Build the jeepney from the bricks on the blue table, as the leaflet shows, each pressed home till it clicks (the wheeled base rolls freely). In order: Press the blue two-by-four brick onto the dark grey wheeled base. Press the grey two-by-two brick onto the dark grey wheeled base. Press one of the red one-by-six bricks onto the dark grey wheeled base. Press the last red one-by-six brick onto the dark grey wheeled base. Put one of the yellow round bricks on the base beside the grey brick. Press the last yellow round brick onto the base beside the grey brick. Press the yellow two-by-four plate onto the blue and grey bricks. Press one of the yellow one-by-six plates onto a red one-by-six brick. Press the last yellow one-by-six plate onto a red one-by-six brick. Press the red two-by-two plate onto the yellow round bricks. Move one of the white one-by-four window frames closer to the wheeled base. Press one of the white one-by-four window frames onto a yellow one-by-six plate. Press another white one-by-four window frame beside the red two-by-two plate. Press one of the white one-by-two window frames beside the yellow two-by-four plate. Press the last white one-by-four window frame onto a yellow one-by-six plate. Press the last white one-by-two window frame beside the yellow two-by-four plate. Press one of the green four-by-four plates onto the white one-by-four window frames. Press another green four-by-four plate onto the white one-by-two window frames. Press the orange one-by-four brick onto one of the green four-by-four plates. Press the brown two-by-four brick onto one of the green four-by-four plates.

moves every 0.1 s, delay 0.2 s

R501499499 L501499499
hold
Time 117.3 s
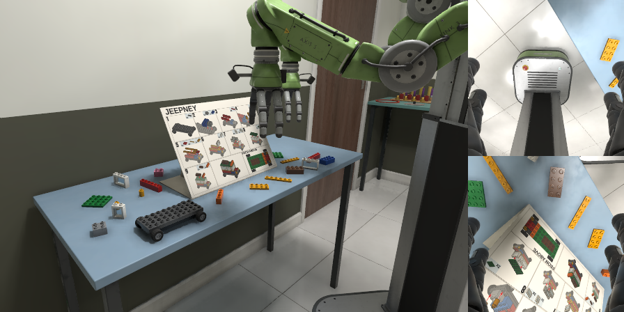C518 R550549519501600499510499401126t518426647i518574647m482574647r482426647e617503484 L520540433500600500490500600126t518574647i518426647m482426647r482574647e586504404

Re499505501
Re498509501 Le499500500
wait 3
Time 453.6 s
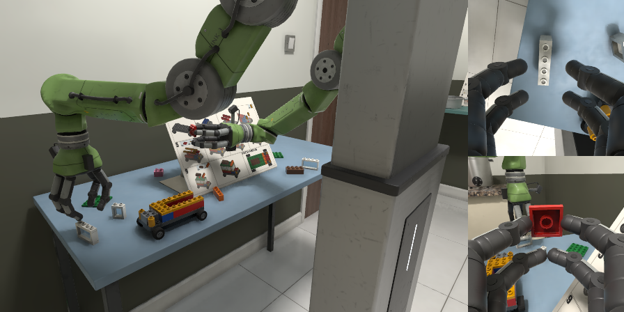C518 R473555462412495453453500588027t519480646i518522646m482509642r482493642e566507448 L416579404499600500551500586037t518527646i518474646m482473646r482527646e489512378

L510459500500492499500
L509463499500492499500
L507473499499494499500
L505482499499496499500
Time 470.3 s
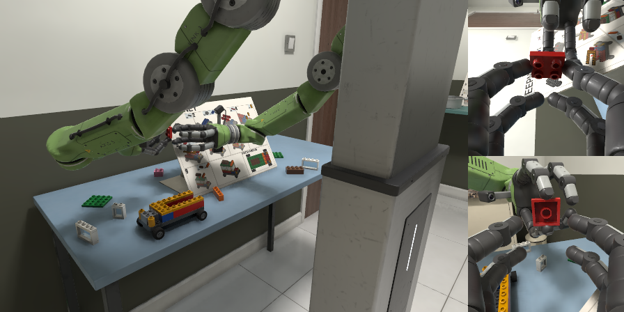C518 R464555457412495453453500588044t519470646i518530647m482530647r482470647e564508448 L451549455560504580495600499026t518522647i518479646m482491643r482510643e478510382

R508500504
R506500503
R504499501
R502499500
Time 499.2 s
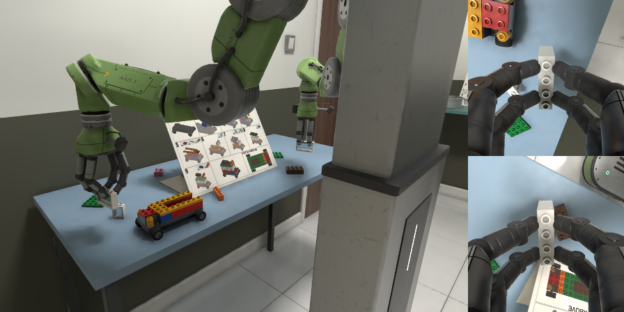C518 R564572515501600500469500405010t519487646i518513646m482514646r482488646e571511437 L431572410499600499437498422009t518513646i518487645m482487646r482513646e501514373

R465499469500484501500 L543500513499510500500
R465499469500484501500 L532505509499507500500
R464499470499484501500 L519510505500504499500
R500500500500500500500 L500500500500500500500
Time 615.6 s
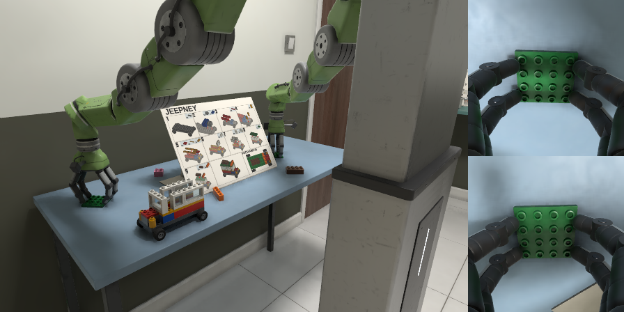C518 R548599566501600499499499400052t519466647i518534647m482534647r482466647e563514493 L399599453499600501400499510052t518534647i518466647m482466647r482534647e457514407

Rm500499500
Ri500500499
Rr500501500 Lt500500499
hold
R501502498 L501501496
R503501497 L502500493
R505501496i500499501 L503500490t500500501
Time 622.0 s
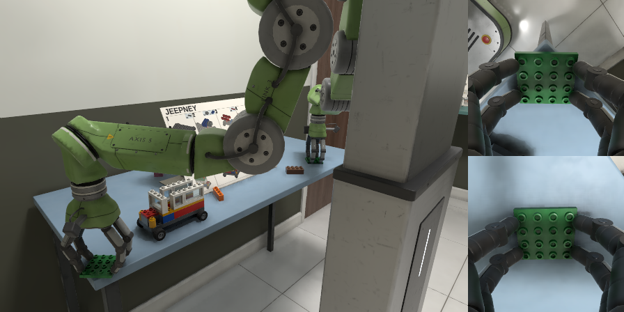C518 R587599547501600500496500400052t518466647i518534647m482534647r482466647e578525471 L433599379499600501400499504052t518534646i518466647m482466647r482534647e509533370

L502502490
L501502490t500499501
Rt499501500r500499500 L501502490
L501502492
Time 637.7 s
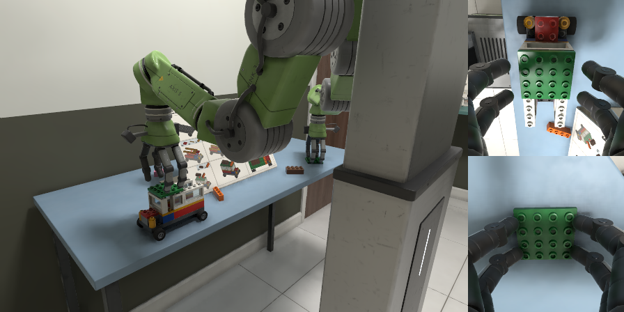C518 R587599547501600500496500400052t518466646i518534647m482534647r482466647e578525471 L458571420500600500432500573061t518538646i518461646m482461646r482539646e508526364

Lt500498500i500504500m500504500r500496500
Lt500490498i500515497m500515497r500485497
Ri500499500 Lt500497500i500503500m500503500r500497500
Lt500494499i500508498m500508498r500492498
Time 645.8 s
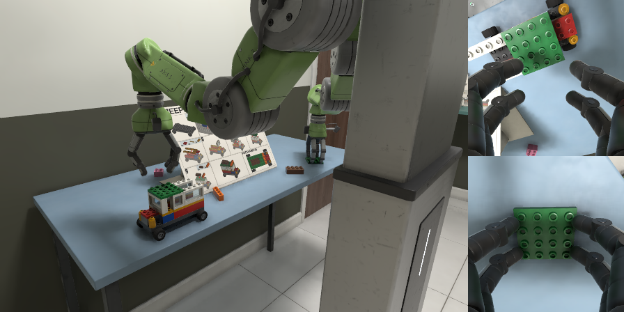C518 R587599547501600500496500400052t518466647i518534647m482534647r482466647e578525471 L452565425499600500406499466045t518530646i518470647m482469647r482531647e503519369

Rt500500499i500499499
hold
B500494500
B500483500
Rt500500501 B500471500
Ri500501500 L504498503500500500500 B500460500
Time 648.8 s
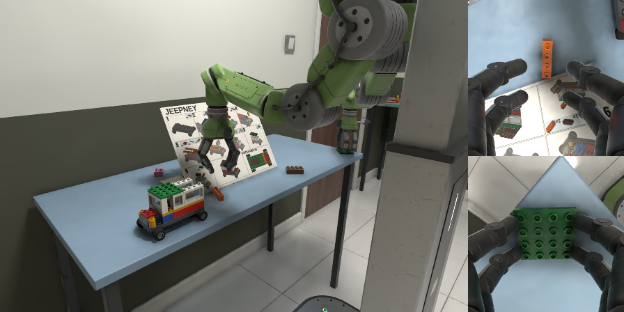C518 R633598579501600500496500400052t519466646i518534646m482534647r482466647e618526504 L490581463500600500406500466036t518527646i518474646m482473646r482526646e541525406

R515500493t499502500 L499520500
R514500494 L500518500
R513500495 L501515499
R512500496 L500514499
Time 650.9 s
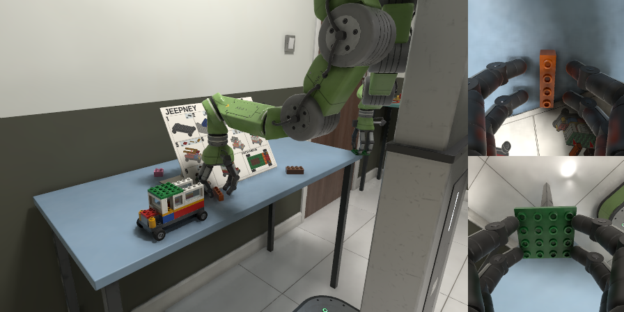C518 R648598576501600500496500400051t519466647i518533646m482534646r482467646e622526503 L489598463499600500406499467038t518527647i518473646m482473647r482527646e541529406

R500498499
Rt500497500i500503500m500503500r500497500 Lt500496499i500502500m500504499r500498500
Rt500491500i500509501m500509500r500492500 Lt500494499i500504500m500506499r500495500
Rt500488500i500512501m500512500r500488500 Lt500494500m500506500
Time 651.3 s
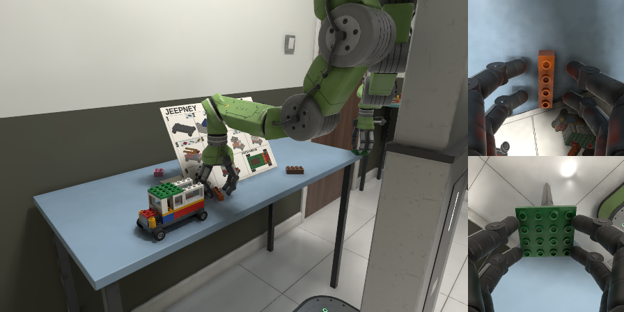C518 R648597576501600500496500400052t519466647i518534646m482534646r482465647e622526503 L489598463499600500406499467038t518527647i518473646m482473647r482527646e541529406

Ri500510500m500510500 Lt500496500i500504500m500504500r500495500
Lt500496500i500504500m500504500r500495500
Lt500495500i500504500m500505500r500495500
Li500504500r500495500
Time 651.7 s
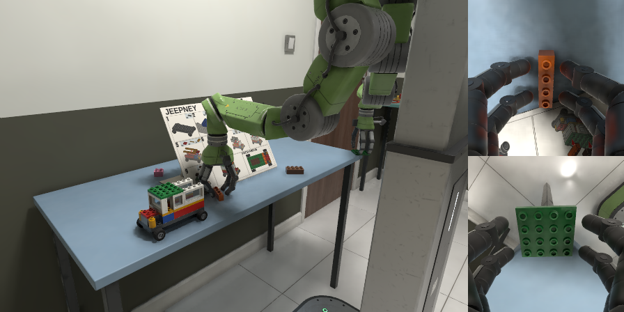C518 R648597576501600500496500400075t519455647i518545647m482545647r482454647e622526503 L489598463499600500406499467026t518520646i518478646m482479646r482521646e541529406

Lt500496500i500504500m500504500r500495500
Lt500495500i500504500m500505500r500495500
Li500504500m500505500r500495500
Lt500496500i500504500m500505500r500495500
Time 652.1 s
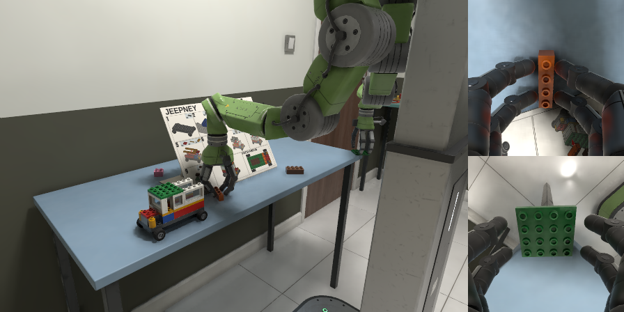C518 R648597576501600500496500400076t519454647i518546646m482546647r482454647e622526503 L489598463499600500406499467016t518515646i518482646m482484646r482516646e541529406

Lt500501500i500504500m500500499r500500499
Lt500492497i500511496m500512495r500488495
Lt500484492i500523489m500524488r500476488
Lt500477487i500530483m500532482r500468482
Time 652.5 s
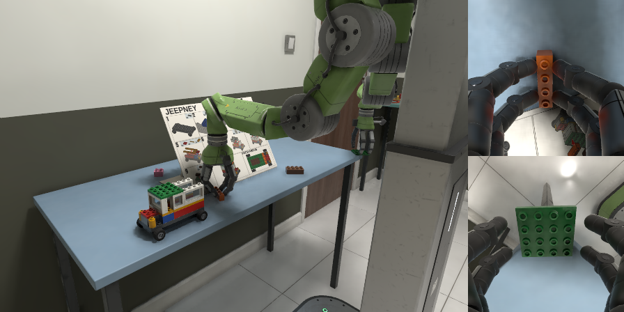C518 R648597576501600500496500400076t519454647i518546646m482546647r482454647e622526503 L489598463499600500406499467012t518513647i518485647m482486646r482514646e541529406

Lt500478488m500532482
hold
Li500530484
R500500499 Lm500532482r500469483
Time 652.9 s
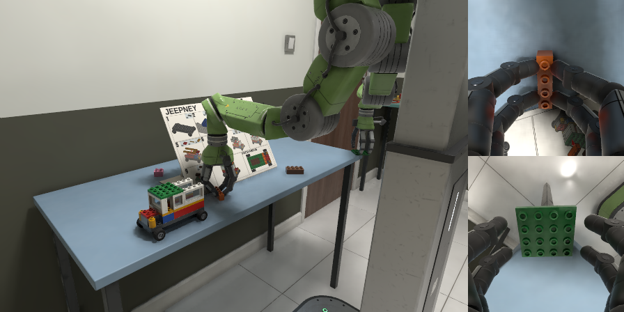C518 R648597576501600500496500400076t519454647i518546646m482546647r482454647e622526503 L489598463499600500406499467009t518511646i518486646m482487646r482512646e541529406

R501501499
R501501499
R501501499
R500501499
hold
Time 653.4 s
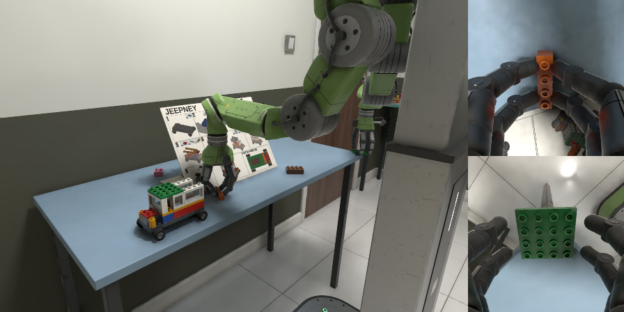C518 R648598576501600500496500400076t519454647i518546646m482546647r482454647e622526504 L489598463499600500406499467009t518511646i518486646m482487646r482512646e541529406

R500500499
hold
hold
hold
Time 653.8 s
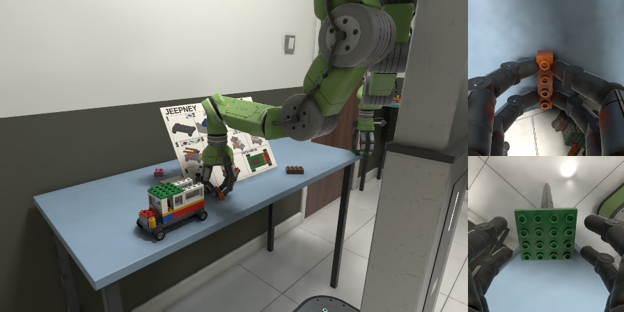C518 R648599576501600500496500400076t519454647i518546646m482546647r482454647e622526504 L489598463499600500406499467009t518511646i518486646m482487646r482512646e541529406

hold
R500500499
R500501499
R500502499
R500503499
R500503498
R500503498
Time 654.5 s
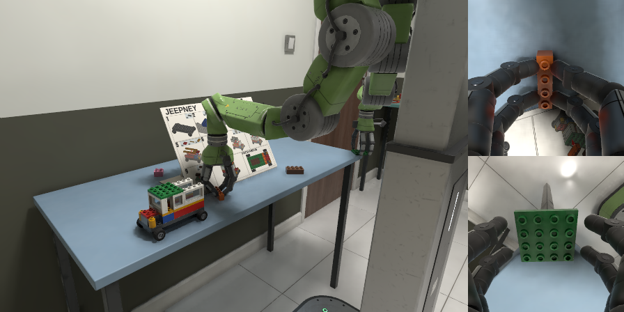C518 R648599576501600500496500400076t519454647i518546646m482546647r482454647e622526504 L489598463499600500406499467009t518511646i518486646m482487646r482512646e541529406

R500502499
R500501499
R500500499
hold
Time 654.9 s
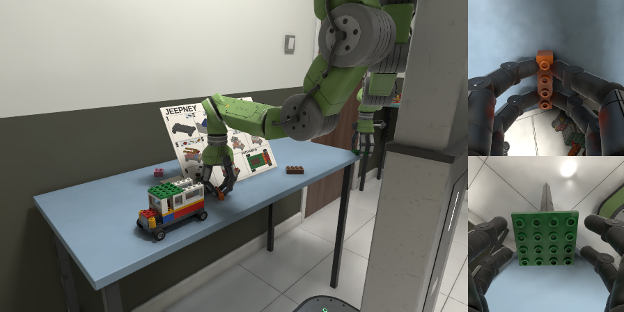C518 R648601576501600500496500400076t519454647i518546646m482546647r482454647e622526504 L489598463499600500406499467009t518511646i518486646m482487646r482512646e541529406

hold
Rt500503500i500497500m500497500r500503500
Rt500509500i500491500m500491500r500508500
Rt500511500i500488500m500488500r500512500
Rt500504500i500494500m500494500r500506500
Rt500510499i500484498m500484498r500516498 Li500530483r500470483
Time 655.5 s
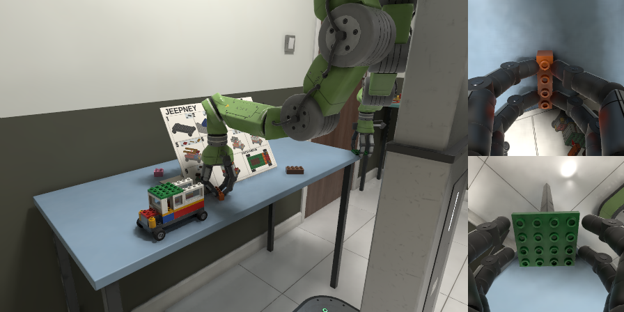C518 R648601576501600500496500400062t519461647i518540646m482540647r482460647e622526504 L489598463499600500406499467009t518511646i518486646m482487646r482512646e541529406

Rt500519495i500471493m500471493r500527493
Rt500525493i500464489m500464489r500534489
Rt500522494i500467491m500468491r500531491
Rt499519495i500470492m500471492r500527493
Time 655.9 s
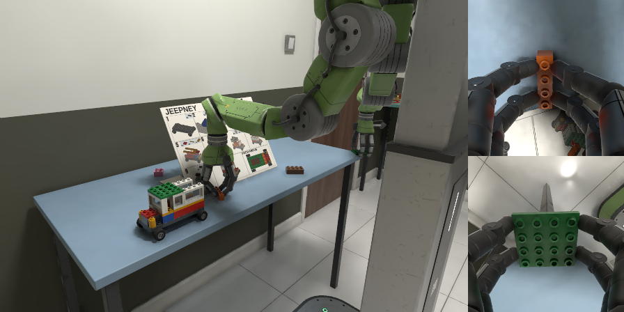C518 R648601576501600500496500400057t519464646i518537646m482537646r482464646e622526504 L489598463499600500406499467009t518511646i518486646m482487646r482512646e541529406

Rt499517497i500473494m500473494r500524495
Rt500515497i500475494m500475494r500522495
Ri500476495m500477495r500521496
Rt500514497i500477495r500520496
Rm500478495
Ri500478495
hold
Re500499500 Le501505499
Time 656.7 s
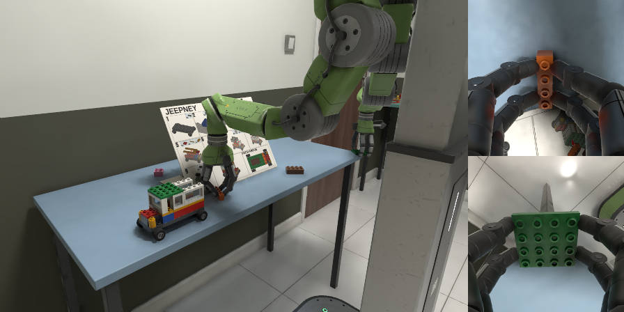C518 R648601576501600500496500400058t518463646i518537646m482537646r482464646e622526504 L489598463499600500406499467009t518511646i518486646m482487646r482512646e541529406

hold
hold
L500498499
R500497499e500499500 L500497498e501503499
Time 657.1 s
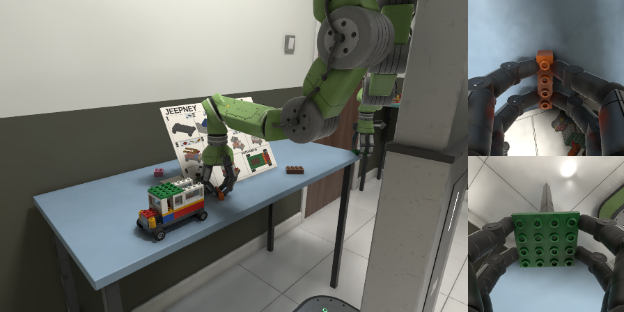C518 R648601576501600500496500400058t518463646i518537646m482537646r482464646e622526504 L489598463499600500406499467009t518511646i518486646m482487646r482512646e541530406

R500494499 L501495498
R499492498 L501493498
R494488498500499500500 L500491498
R486484497500498500500 L501490498
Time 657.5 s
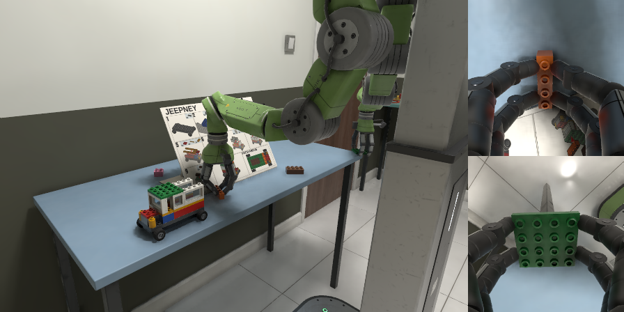C518 R648599576501600500496500400058t518463646i518537646m482537646r482463646e622526504 L489596462499600500406499467009t518511646i518486646m482487646r482512646e541531405

R476482497500497500500 L501488497
R466483496500495500500 L500485497500499500500
R462485494500494500500 L499483496500498500500
R461486492499494501500 L499481496500497500500
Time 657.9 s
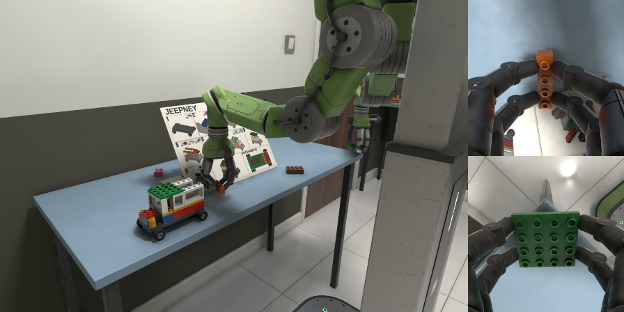C518 R638593575501600500501500400058t518463646i518537646m482537646r482463646e618525500 L489591462499600500406499467009t518511646i518486646m482487646r482512646e542530405

R461487490499494501500 L498480495500497500500
R461488488500494501500e490501487 L499480495500497499500
R462490485500495501500 L499480495500496499500
R463492482499495501500 L498479495500496500500
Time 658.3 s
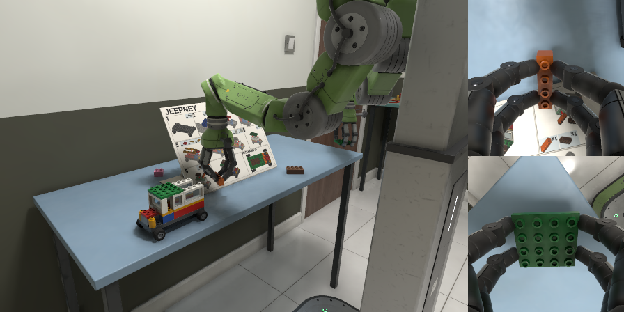C518 R622587571501600500510500400058t518463646i518537646m482537646r482463646e614525494 L489583460499600500407499463009t518511646i518486646m482487646r482512646e542527405

R464493480499494500500 L497479494500496500500
R465493479500494500500 L496481493500496500500
R465494478500494501500 L495483492500496500500
R464495478499494501500 L494485490500496500500
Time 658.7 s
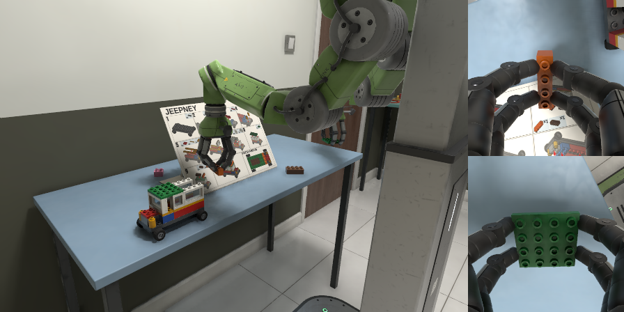C518 R606584564502600500518500402058t518463646i518537646m482537646r482463646e611525487 L487574458499600500410499457009t518511646i518486646m482487646r482512646e542524405

R464495478499494501500 L492487488500495500500
R465494478500494501500 L490489487500495499500
R500499499500500500500 L500500499500500500500
R515502508
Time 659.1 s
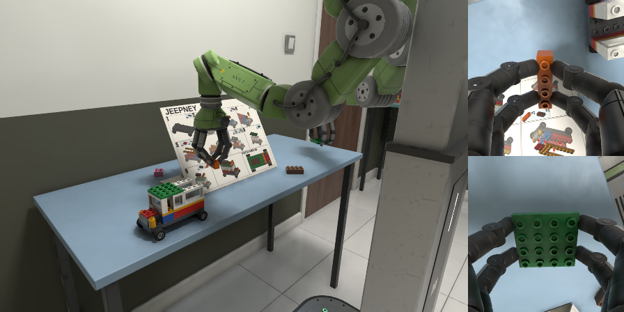C518 R591582555502600500526500404058t518463646i518537646m482537646r482463646e610524480 L484569454500600500413500451009t518511646i518486646m482487646r482512646e542522405

hold
hold
L501499499
hold
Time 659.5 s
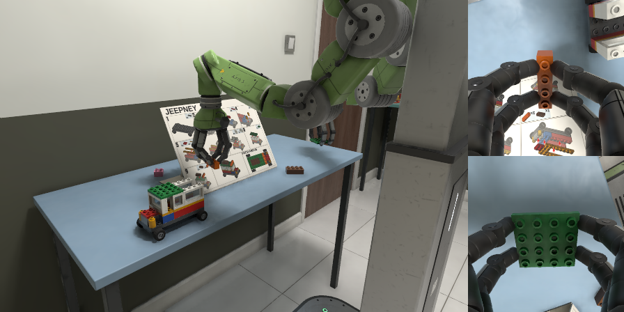C518 R595583557502600500524499403058t518463646i518537646m482537646r482463646e610524482 L485570455499600500412499453009t518511646i518486646m482487646r482512646e542522405

R500497499 L500497499
R500491499e500491500 L500491499e500492500
R501482499e500483500 L501482499i500531482e500483500
R501475500e500478500 L501475499e500477500
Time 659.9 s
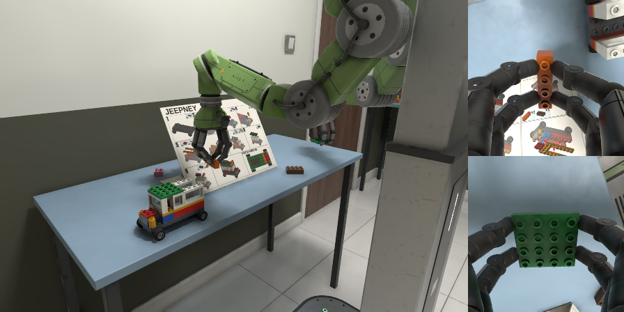C518 R594581557502600500524499403058t518463646i518537646m482537646r482463646e610523482 L485568455499600500412499453009t518511646i518486646m482487646r482512646e542521405

R501473499e500477500 L501474499e499476500
R500474499e500477500 L500474499e499476500
R500477499i499478495m499478495r499520496e500477500 L500477499e500477500
R500478499e500477500 L500478500e500478500
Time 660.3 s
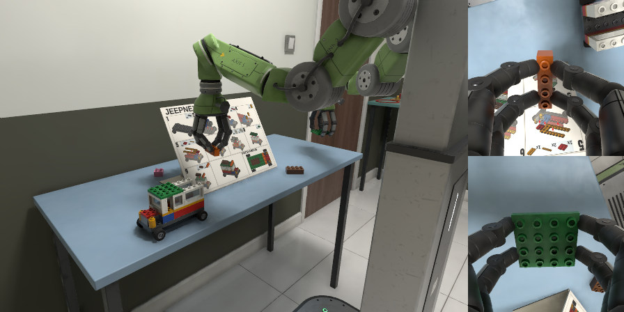C518 R595570557502600500524499403058t518463646i518537646m482537646r482463646e610513482 L485557455499600500412499453009t518511646i518486646m482487646r482512646e542511405

R501480499e500478500 L500481500e500479500
R501487499i499478495m499478495r499520496e500484500 L501488499e501484499
Ri499478495m499478495r499520496
Ri499478495m499478495r499520496
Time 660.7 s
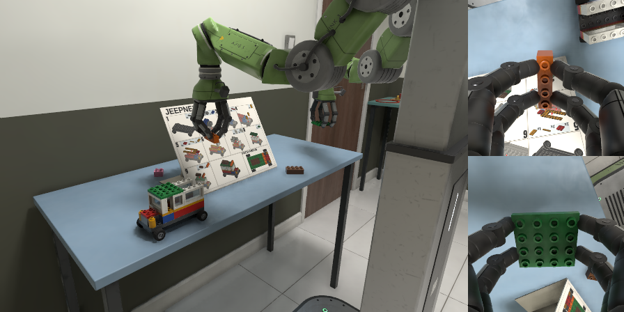C518 R595563557502600500524499403058t518463646i518537646m482537646r482463646e610504482 L485550455499600500412499453009t518511646i518486646m482487646r482512646e542503405

Ri499478495m499478495r499520496
R500499500i499478495m499478495r499520496
Ri499478495m499478495r499520496
R498500498i499477495m499478495r499520496
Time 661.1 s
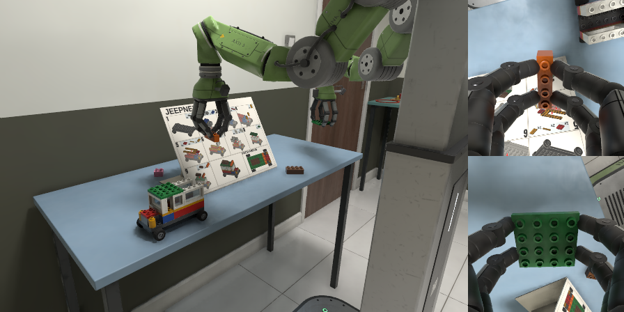C518 R595563557502600500524499403058t518463646i518537646m482537646r482463646e610504482 L485550455499600500412499453009t518511646i518486646m482487646r482512646e542502405

R495500497i499477495m499478495r499520496 L499500500
R490500495500498500500i499478495m499478495r499520496 L497502501
R482502492500497500500i499478495m499478495r499520496 L496504501500499500500
R475503489500497500500i498477495m498478495r498520496 L495506501
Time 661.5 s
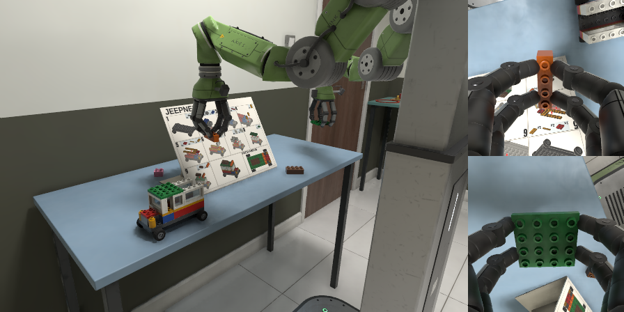C518 R592563556502600500525499403058t518463646i518537646m482537646r482463646e610504481 L485550456499600500412499453009t518511646i518486646m482487646r482512646e541503405

R472504487500497500500i498477495m498478495r498520496 L493507502500498500500
R470503486500496501500i498477495m498478495r498520496 L493507503
R469503485500496501500i498478495m498478495r498520496 L493507503
R470503484500496501500i498478495m498478495r498520496 L493507502501498501500
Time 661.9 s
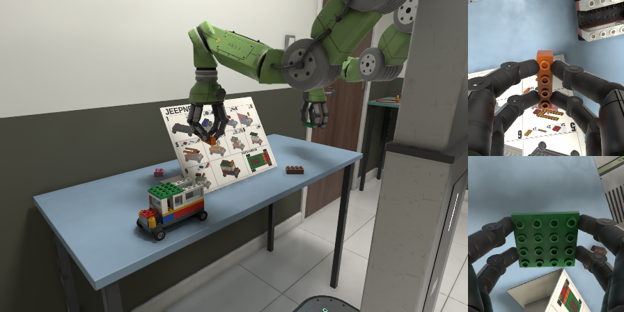C518 R580565551502600500530499405058t518463646i518537646m482537646r482463646e609504480 L482553457500600500413500451009t518511646i518486646m482487646r482512646e539504407

R470503483500496500500i498477495m498478495r498520496 L493507501
R471503482500496500500i498477495m498478495r498520496 L493507499500498500500
R471502481500496501500t501515497i498478495m498478495r498520496 L492507498500498500500
R471503480499495501500i498478495m498478495r498520496 L492506497500497500500
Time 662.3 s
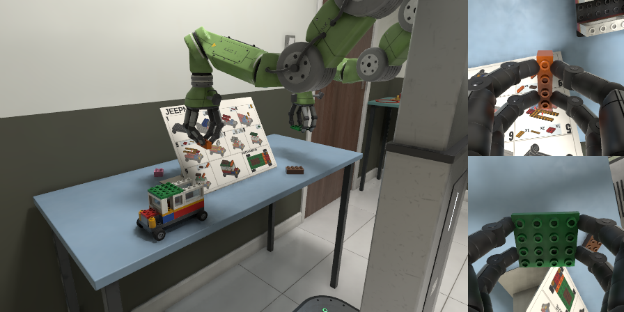C518 R567566545503600501536500407058t518463646i518537646m482537646r482463646e608504480 L479556458499600500414500448009t518511646i518486645m482487646r482512646e538505409

R472503479499495501500i498478495m498478495r498520496 L492505497500497501500
R473502478500495501500i498477495m498478495r498520496 L492505496500497501500
R474501476500496501500i498478495m498478495r498520496 L492505494500497500500
R475501475499496501500i498478495m498478495r498520496 L492504493501497500500
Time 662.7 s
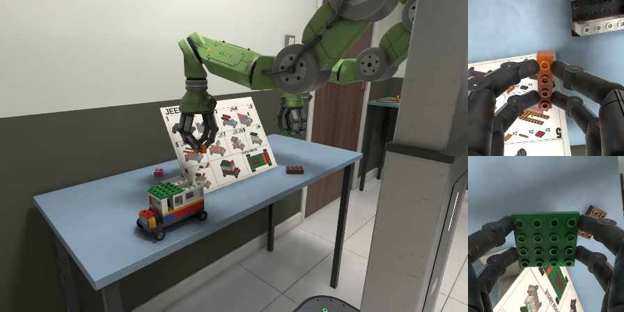C518 R555568536502600501542500409058t519463646i518537646m482537646r482463646e607504480 L475559457499600500417499445009t518511646i518486645m482487646r482512646e536506410

R475502474499495501500i498478495m498478495r498520496 L493503493501497500500
R475502474500495500500i498478495m498478495r498520496 L493503493500497501500
R476501474500495500500i498478495m498478495r498520496 L493503492500497501500
R477500473499495501500i498478495m498478495r498520496 L493502492500497500500
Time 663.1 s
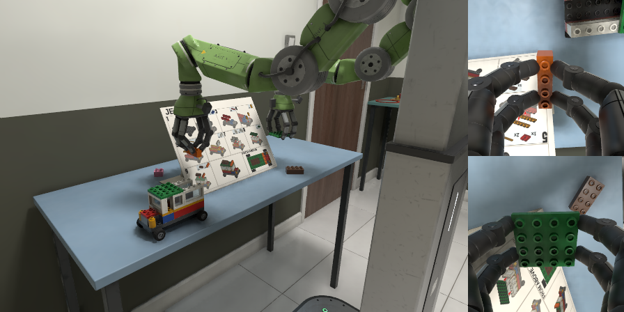C518 R544569526502600501548499412058t519463646i518537646m482537646r482463646e605504479 L471561454499600501419500441009t518511646i518486645m482487646r482512646e535506410

R477501472499495501500i498478495m498478495r498520496 L493502492500497500500
R477501472500495500500i498478495m498478495r498520496 L493503491500497500500
R478501472500495500500i498478495m498478495r498520496 L493504491500497500500
R478500471499496501500i498478495m498478495r498520496 L493503492499497501500
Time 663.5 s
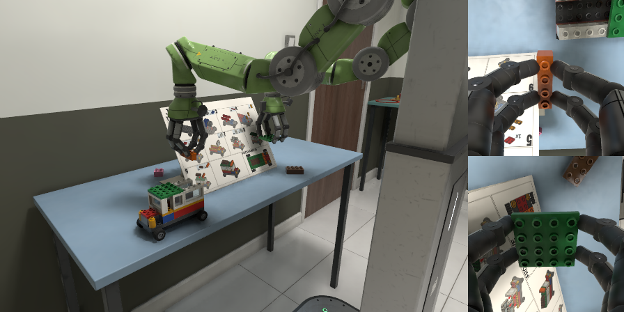C518 R534569514502600501555499416058t519463646i518537646m482537646r482463646e602504479 L468563451499600501422500438009t518511646i518486645m482487646r482512646e534507410

R478500471499496501500i498478495m498478495r498520496 L493502492499497501500
R477500471500496501500t499514497i499478495m499478495r498520496 L494502493500497500500
R478501471500496500500i499478495m499478495r499520496 L494503493500497500500
R479501471499496500500i499478495m499478495r499520496 L496502494500498500500
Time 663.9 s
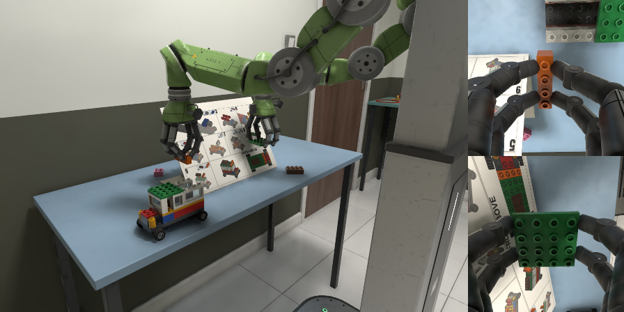C518 R524570502502600501560500420058t519463646i518537646m482537646r482463646e597503479 L464564447499600500425499434009t518511646i518486645m482487646r482512646e532507411

R480501470499496500500i499478495m499478495r499520496 L497501495
R481501470499496501500t500515497i499478495m499478495r499521496 L499500497500499501500
R481501470500496501500i499478495m499478495r499521496
R481500471500496501500i498478495m498478495r498521496
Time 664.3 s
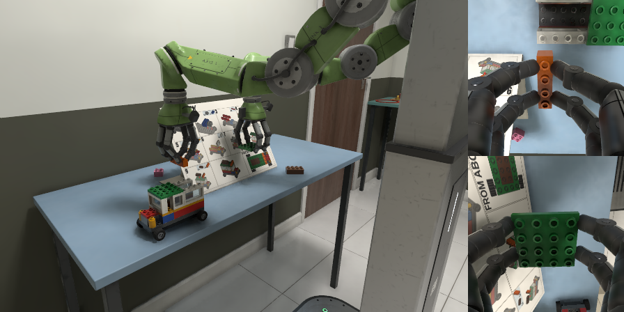C518 R514570490502600501564499423058t518463646i518537646m482537646r482463646e590502478 L463565445499600500426499433009t518511646i518486645m482487646r482512646e532507411

R483500473500497500500i498478495m498478495r498521496
R486500478499498500500i498478495m498478495r498521496
R490500485499498500500i498478495m498478495r498521496
R495499491i498478495m498478495r498521496
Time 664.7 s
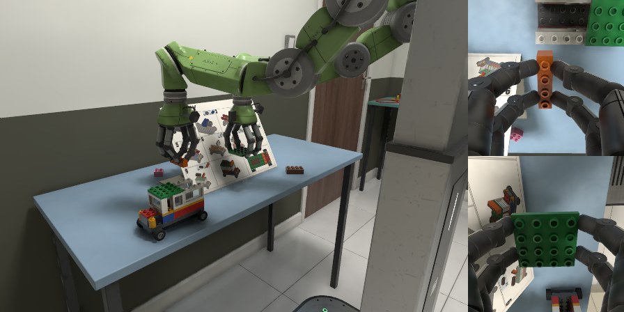C518 R507571479503600501568499426058t518463646i518537646m482537646r482463646e582501475 L463565445499600500426499432009t518511646i518486645m482487646r482512646e532507410

R499499496i498478495m498478495r498521496
R501499499500500501500i498478495m498478495r498521496
Ri498478495m498478495r498521496
Ri498478495m498478495r498521496 L501499500
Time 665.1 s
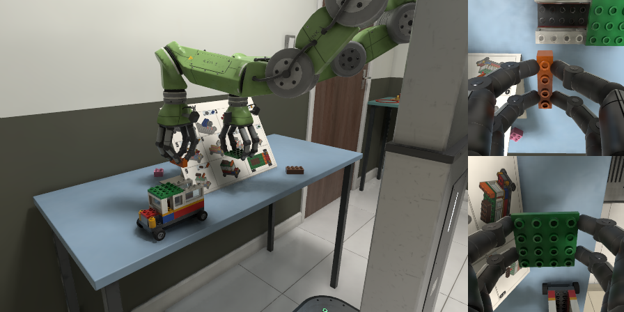C518 R505571476502600501568499427058t518463646i518537646m482537646r482463646e581501475 L463565445499600500426499432009t518511646i518486645m482487646r482512646e532507410

Ri498478495m498478495r498521496
Ri498478495m498478495r498520496
R502500501i498478495m498478495r498520496 L501499501
Ri498478495m498478495r498521496
R502500501i498478495m498478495r498521496 L502499501
Ri498478495m498478495r498521496
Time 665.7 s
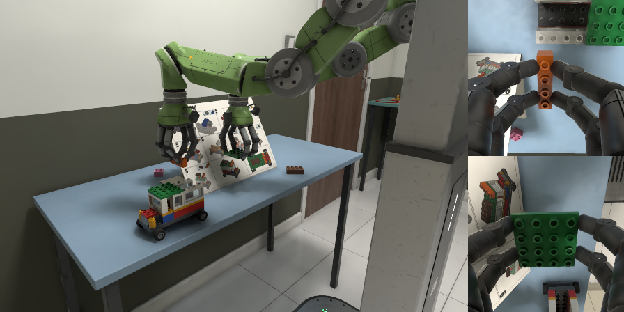C518 R505571476502600501568499427058t518463646i518537646m482537646r482463646e581501475 L462565446499600500426499432009t518511646i518486645m482487646r482512646e532507411

Ri498478495m498478495r498521496 Lr500471484
R501499500i498478495m498478495r498521496
Ri498478495m498478495r498521496 B499505500
Ri498478495m498478495r498521496 B498514500
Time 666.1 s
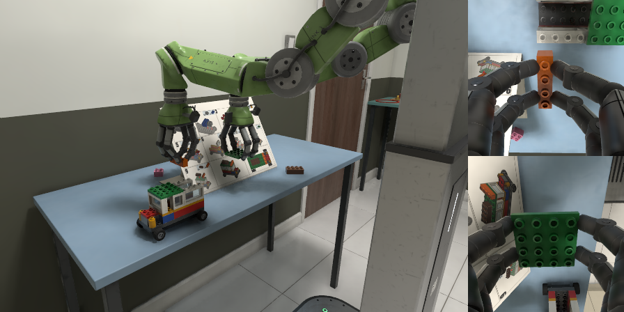C518 R505571477502600501568499427058t518463646i518537646m482537646r482463646e581501475 L463565446499600500426499432009t518511646i518486645m482487646r482512646e532507411

Ri498478495m498478495r498521496 B496526500
Ri498478495m498478495r498521496 L498501496501500499500 B495536500
Ri498478495m498478495r498521496 B494545500
Ri498478495m498478495r498521496 B493551500
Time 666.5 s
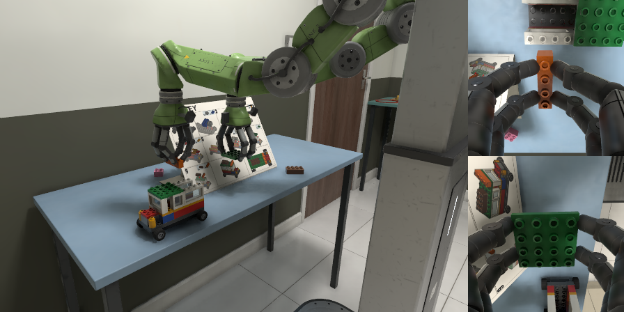C518 R499571468502600501568499427058t518463646i518537646m482537646r482463646e575501467 L456565437499600500426499432009t518511646i518486645m482487646r482512646e526507403

Ri498478495m498478495r498521496 B492555500
Ri498478495m498478495r498521496 B492557500
Ri498478495m498478495r498521496 B492556500
Ri498478495m498478495r498521496 B492552500
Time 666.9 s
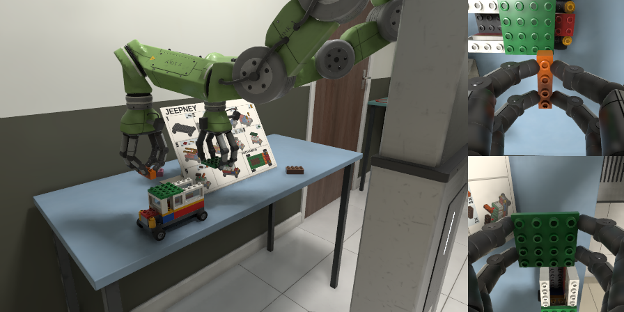C518 R485571451502600501568499427058t518463646i518537646m482537646r482463646e561501449 L442565420499600501426500432009t518511646i518486645m482487646r482512646e512507385

Ri498478495m498478495r498521496 B493546500
Ri498478495m498478495r498521496 B494539500
Ri498478495m498478495r498521496 L503498502 B496530500
Ri498478495m498478495r498521496 B497519500
